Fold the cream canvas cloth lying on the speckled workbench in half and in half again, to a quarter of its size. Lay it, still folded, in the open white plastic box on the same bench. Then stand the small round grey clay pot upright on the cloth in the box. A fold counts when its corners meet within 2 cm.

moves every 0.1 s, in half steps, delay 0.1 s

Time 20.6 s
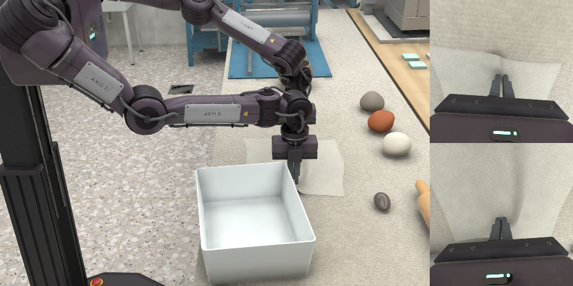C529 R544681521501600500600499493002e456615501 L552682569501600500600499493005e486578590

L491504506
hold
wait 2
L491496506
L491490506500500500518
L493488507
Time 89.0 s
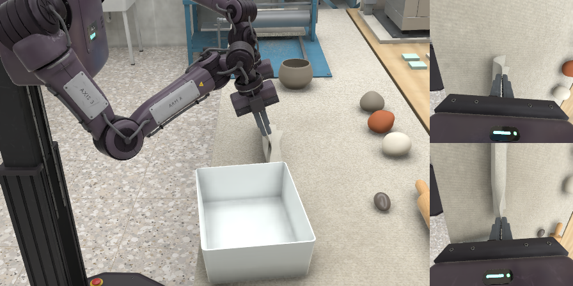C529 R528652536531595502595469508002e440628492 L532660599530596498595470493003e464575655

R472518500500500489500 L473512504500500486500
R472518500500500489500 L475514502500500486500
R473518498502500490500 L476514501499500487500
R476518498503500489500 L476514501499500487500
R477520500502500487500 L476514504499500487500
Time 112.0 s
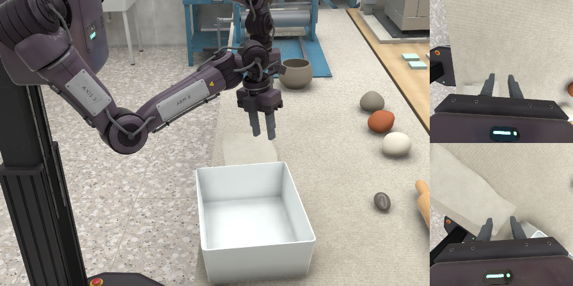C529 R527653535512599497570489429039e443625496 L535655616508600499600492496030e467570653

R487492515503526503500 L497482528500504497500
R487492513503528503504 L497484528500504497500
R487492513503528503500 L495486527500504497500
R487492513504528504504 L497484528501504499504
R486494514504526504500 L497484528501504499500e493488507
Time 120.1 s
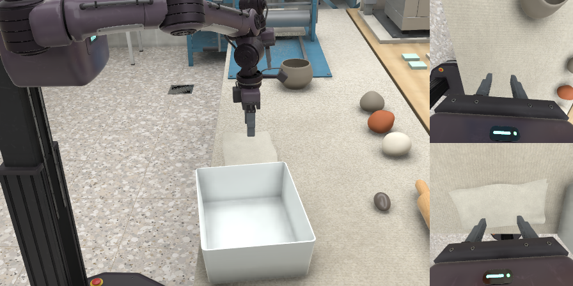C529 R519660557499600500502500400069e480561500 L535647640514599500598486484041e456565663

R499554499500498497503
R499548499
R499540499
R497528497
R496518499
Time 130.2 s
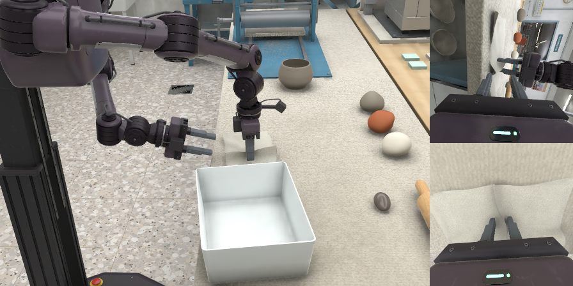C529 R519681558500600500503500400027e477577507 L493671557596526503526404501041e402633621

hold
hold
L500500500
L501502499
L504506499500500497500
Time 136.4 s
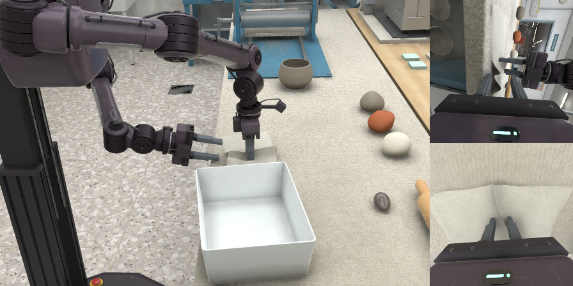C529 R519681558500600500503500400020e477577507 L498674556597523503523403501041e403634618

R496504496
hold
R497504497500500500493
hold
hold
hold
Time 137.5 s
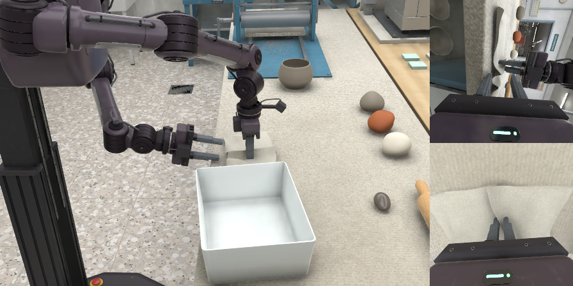C529 R519681558500600500503500400009e477577507 L498674556597523503523403501041e403634618

R496504496500500500495
R496504499500500500504
hold
R496504499500500500495
hold
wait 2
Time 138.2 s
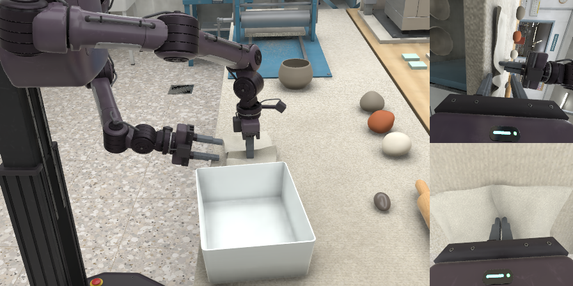C529 R519681557500600500503500400003e477577507 L498674556597523503523403501041e403634618

hold
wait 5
R496500499 L499498499500500500505
R496496499
R496490499 L499496499500500497500
R496484499 L497494500500500497510
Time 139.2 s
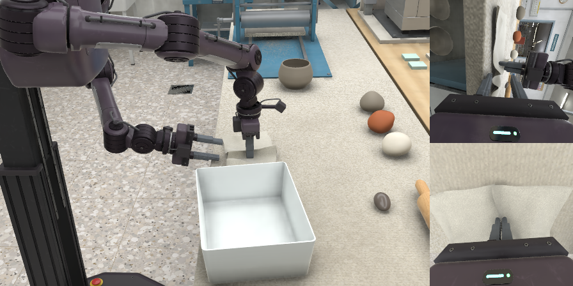C529 R519681558500600500503500400002e477577507 L498674556597523503523403501041e403634618

R497482497 L497494497500500497500
R497484497 L494498497500500497505
R497482497
R499482499 L496498499501502499506
R499480499 L494496497
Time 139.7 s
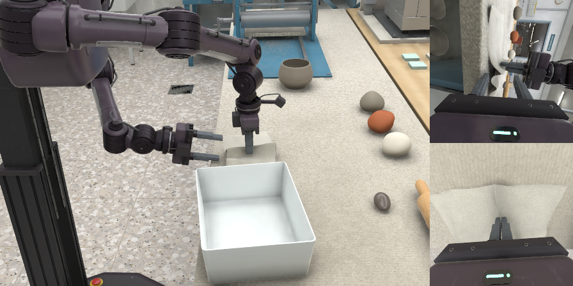C529 R518677558500600500503500400002e478574505 L498673556598520503520402501055e403634618

R499482499 L493500498500500500503
R499484499 L492498497499500499500
R499486499 L492498497
R499488499 L493498498500500500500
R496492499
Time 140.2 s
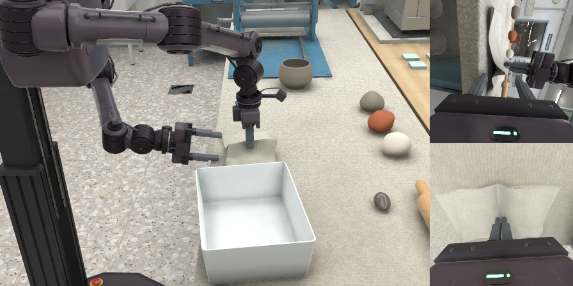C529 R519673558500600500503500400002e478572504 L497672556598518502518402501063e402634618

R496496499
L499498499500500500505
hold
hold
hold
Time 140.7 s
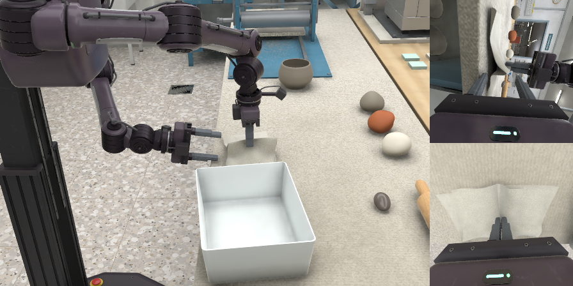C529 R519672558500600500503500400002e478571504 L497671556598517503517402501067e402634618

L499502499500500500497
hold
hold
hold
R497494497
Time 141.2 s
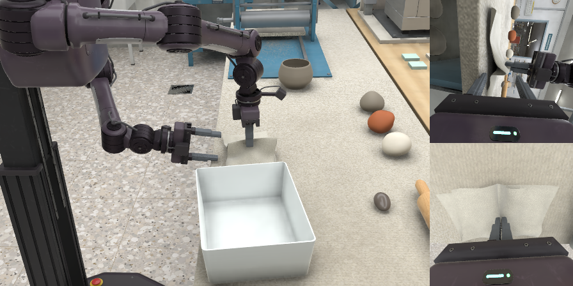C529 R518672558500600500503500400002e478571504 L497672556598517503517402501065e402634618

R497488497
R499484496
R500482497
R499480499
R497478500
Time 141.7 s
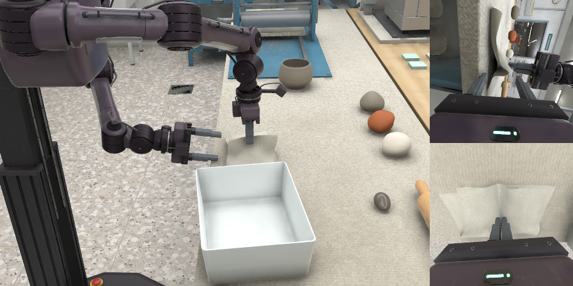C529 R519669557500600500503500400002e479569503 L497672556598518503518402501065e402634618

R496476499
R496478499
R497480497
R499482496
R500486497
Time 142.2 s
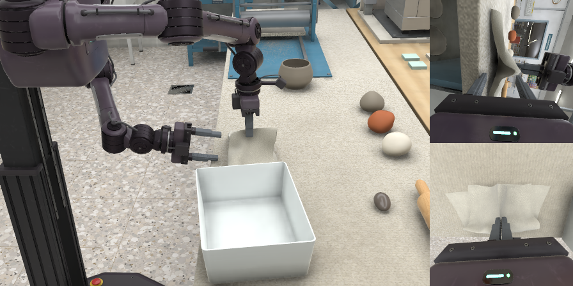C529 R518664558500600500503500400002e479566501 L497672556598518503517402501065e402634618

R499492499
hold
hold
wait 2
L497498497507500502505
L497496494513502502504
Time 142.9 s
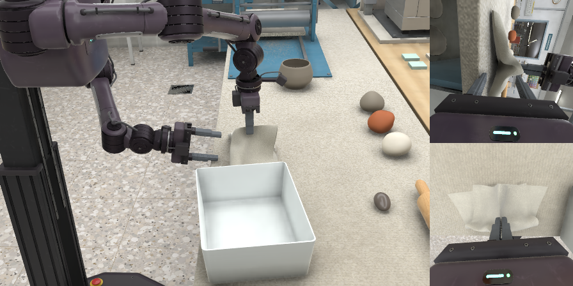C529 R519662557500600500503500400002e479565501 L497672556598518503518402501065e402634618

L497494491520504503500
L497492491525506503508
L499490490528506503500
L497492489530506505508e493500490
L497492489530506505500
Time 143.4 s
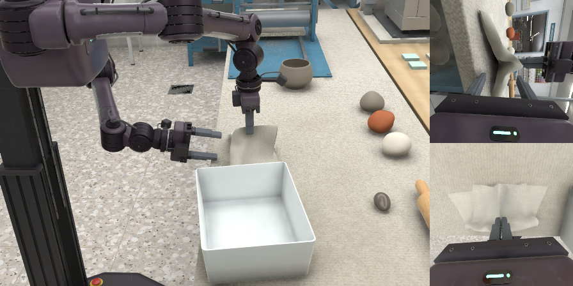C529 R519662557500600500503500400002e479565501 L497670554598520503520404480069e404634618

L497494489530506505513
L496494487531506503500
L496496487531508503505
L497498486530508505500
L497498486530508505507e499502487
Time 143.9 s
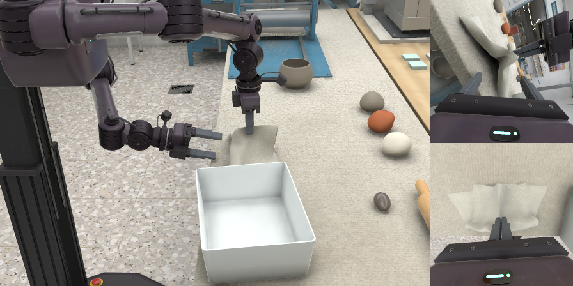C529 R519662557500600500503500400002e479565501 L497669551597523503521415452087e403635616

L497500486532508505500
L497502483532508505509
L500504480532510505500
L500506480534510506506
L504506485532508505500
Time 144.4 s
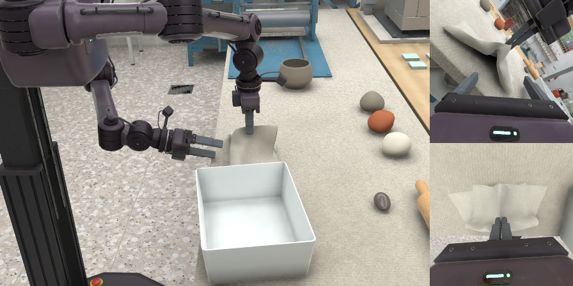C529 R519662557500600500503500400002e479565501 L497670547596527502520434427103e404635613

L507506485528508503500
L510506487523508503500
L516504493518506502500
L527502499513504502500
L534502501508502500500
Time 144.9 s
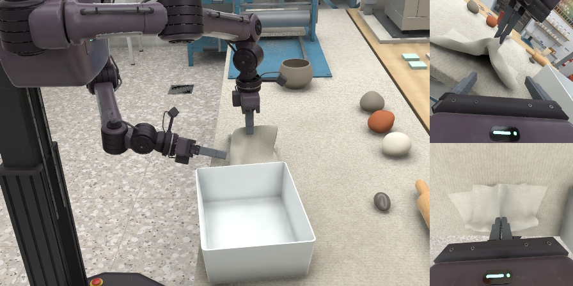C529 R519662557500600500503500400002e479565501 L500672544596529503516456412109e408636609

L531500500
L521500499
L510500499500500500500
hold
hold
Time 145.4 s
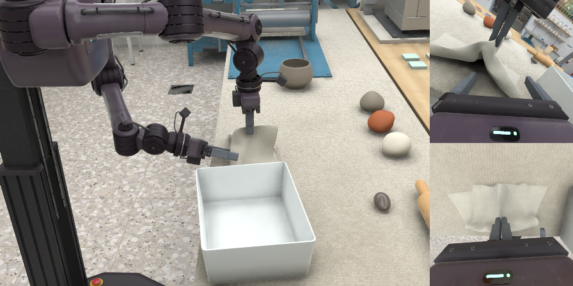C529 R519662557500600500503500400002e479565501 L507672544596529503515459410109e412637608

hold
hold
L504498499
L511498497
L516498499503502500500
L520500500
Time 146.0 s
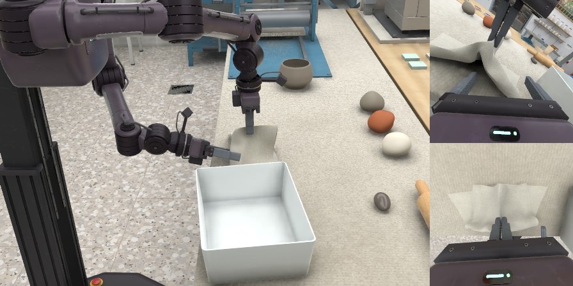C529 R519662557500600500503500400002e479565501 L509672544596529503515459410109e413637608

L523500500503500500500
L523502498503500500500
L521502496506502500500
L523500498506502500500
L521502499507502499500
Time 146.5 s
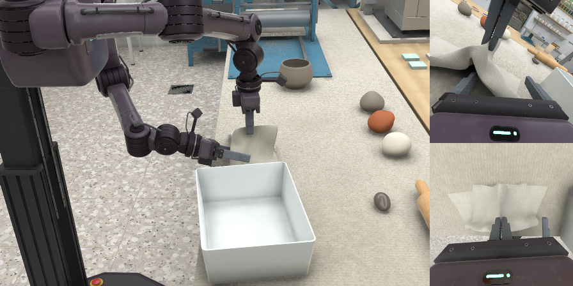C529 R519662557500600500503500400002e479565501 L515673544596529503514463408109e416637607

L518504499510504496500
L516504499513504496500
L510502499511502497500
L507502499509502497500
L506500500506502497500
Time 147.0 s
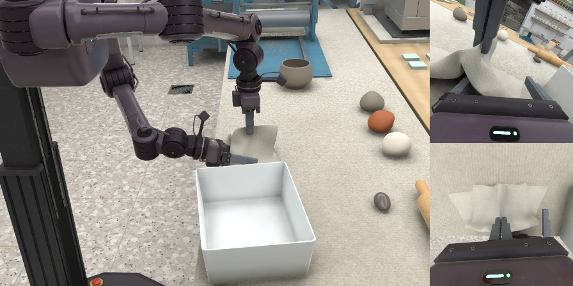C529 R519662557500600500503500400002e479565501 L520674543596526503511472405109e420637605

hold
hold
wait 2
L499498501503500500500
L500496503507502499500
L499494504510504496500
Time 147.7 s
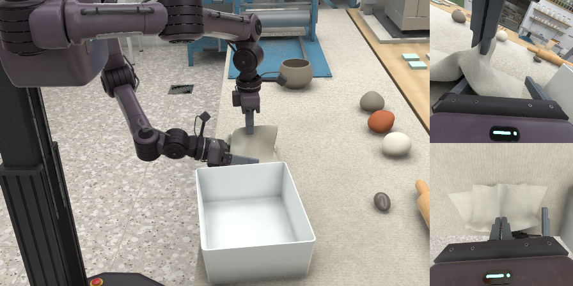C529 R519662557500600500503500400002e479565501 L521674544597525503510474404109e421636605

L499492504511502495500
L497490503513502493500
L494490500511502492500
L494492500510502490500
L493490498511502489500
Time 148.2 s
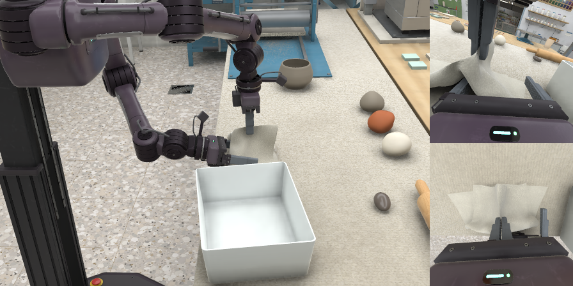C529 R519662557500600500503500400002e479565501 L521672545598520503506484402109e422636606

L492488497511502489500
L493486496510502487500
L493486496509502486500
L493486496509500486500
L492488494509500489500
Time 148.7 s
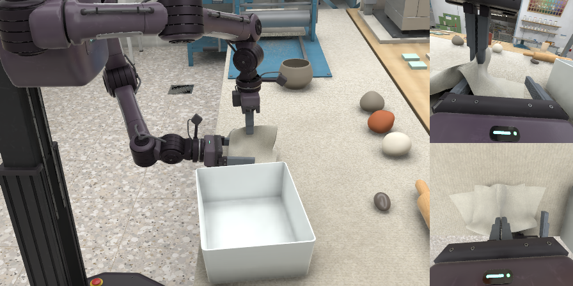C529 R519662557500600500503500400002e479565501 L519670544600508502503493400109e423636605

L493488496507500490500
L494490497504500493500
L496492499503500494500
hold
hold
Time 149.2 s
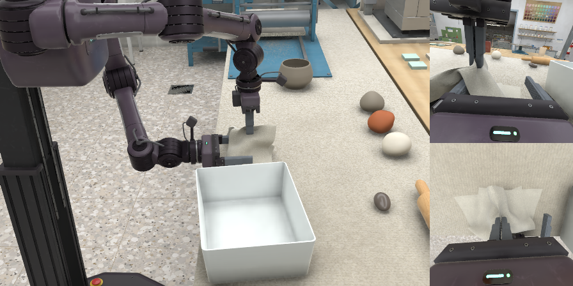C529 R519662557500600500503500400002e479565501 L518667543600500503503498400109e423636603

hold
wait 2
R496494499 L497494500
R496490499 L497488500
R497484500 L497482500
R497480500 L500480500
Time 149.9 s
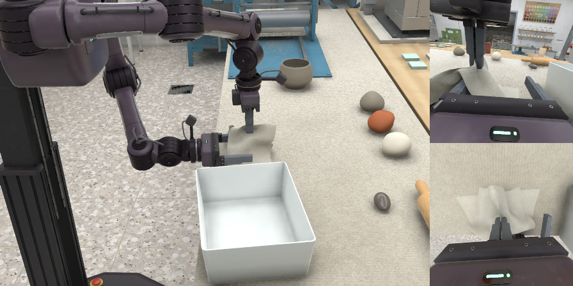C529 R519661557500600500503500400002e480564500 L518665544600500503503498400109e423636603

R497478500 L500478500
R496480499 L499476499
R496478499 L497476500
R497478500 L497476500
R497478500 L499474501
